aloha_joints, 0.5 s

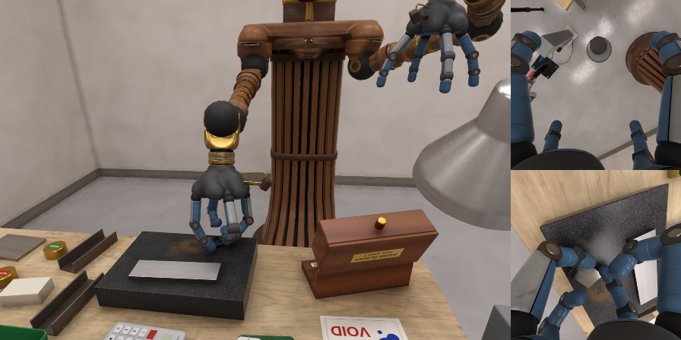R joints 6 65 -24 47 19 -91 72, 991 -198 70, 30 0 -95, 47 -87 15, 16, tips 0 -14 167, 34 0 132, -1 21 179, -34 0 132. L joints 49 107 -72 88 -73 108 -45, 702 291 396, 0 0 -100, 0 -100 0, 195, tips 0 110 179, 110 0 179, 0 -110 179, -110 0 179. Torso joints 305. Camera 1555 -28 484, -92 -14 -37, -14 99 -3
[0.852, 1.863, -1.252, 1.537, -1.276, 1.883, -0.791, 1.00, 0.000, 0.110, 0.179, 0.110, 0.000, 0.179, 0.000, -0.110, 0.179, -0.110, 0.000, 0.179, 0.106, 1.136, -0.417, 0.821, 0.337, -1.589, 1.255, 0.08, 0.000, -0.014, 0.167, 0.034, 0.000, 0.132, -0.001, 0.021, 0.179, -0.034, 0.000, 0.132, 0.305]

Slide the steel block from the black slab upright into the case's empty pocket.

[0.851, 1.862, -1.253, 1.536, -1.277, 1.883, -0.792, 1.00, 0.000, 0.110, 0.179, 0.110, 0.000, 0.179, 0.000, -0.110, 0.179, -0.110, 0.000, 0.179, 0.147, 1.119, -0.421, 0.861, 0.444, -1.635, 0.919, 0.14, 0.000, -0.024, 0.178, 0.034, 0.000, 0.132, 0.000, 0.023, 0.178, -0.034, 0.000, 0.132, 0.305]
